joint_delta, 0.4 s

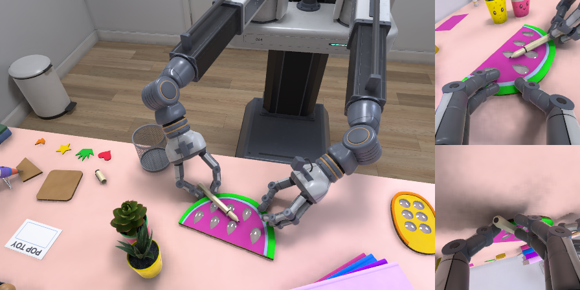R joints 15 86 225 37 -69 -137, 779 -220 20, 44 47 -77, -47 85 25, 17, tips 0 -17 145, 12 17 147, -12 17 146. L joints -6 81 235 59 -50 -3, 815 -70 25, 50 -71 -49, -87 -44 -24, 20, tips 0 19 145, 12 -18 147, -12 -19 146. Torso joints 491. Camera 1153 -91 606, -65 -16 -74, -20 98 -4

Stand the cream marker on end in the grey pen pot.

R499499510503492488504t500496501i500500500 L499498501498500499504t500504501i500500500m500501500
